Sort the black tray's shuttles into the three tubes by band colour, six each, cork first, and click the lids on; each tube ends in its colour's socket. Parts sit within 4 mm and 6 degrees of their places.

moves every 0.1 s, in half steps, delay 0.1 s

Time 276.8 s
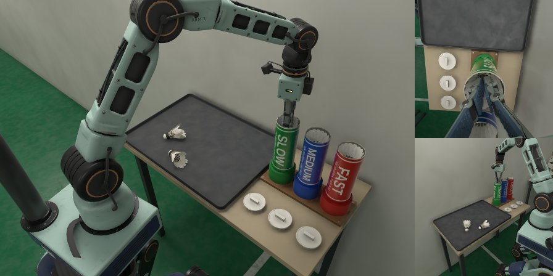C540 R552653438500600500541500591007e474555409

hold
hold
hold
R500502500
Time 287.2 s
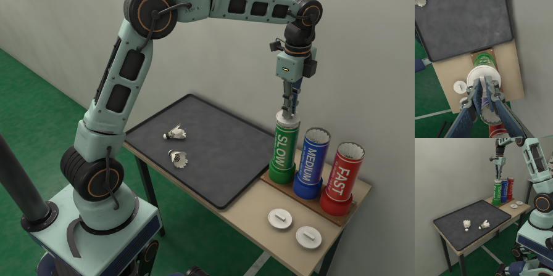C540 R552639439499600500568501573009e471553409

R500506500
R500506500
R500508500
R500510500
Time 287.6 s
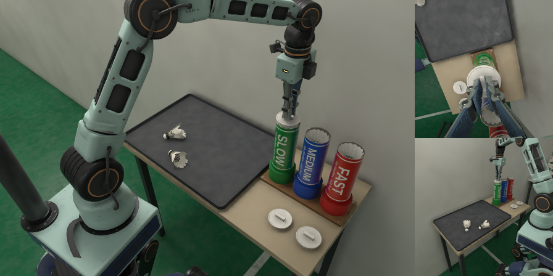C540 R552640439500600500568500573009e471553409

R500512500
R500512500
R498514500
R498516500
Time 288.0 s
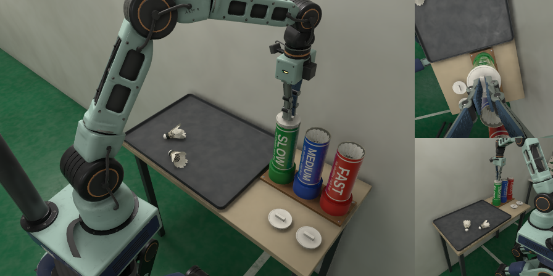C540 R552640439500600500568500573009e471553409

R500516500
R500518500
hold
R502500500500500500500
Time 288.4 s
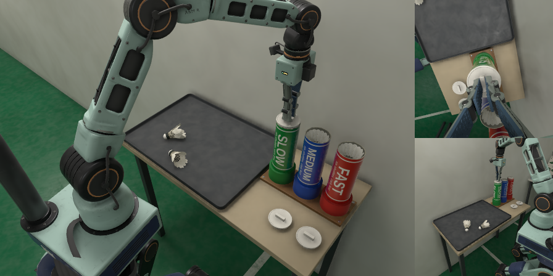C540 R552641438500600500568500573009e471553410

R500498500
R500500500
hold
hold
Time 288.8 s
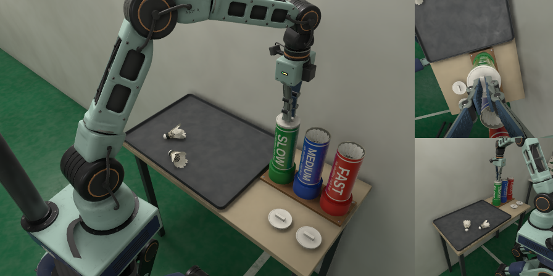C540 R552641438500600500568500573009e471553409

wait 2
R500502500
R500504500
R500506500
hold
R500508500
R498510500
R498512500
R500512500500500502500
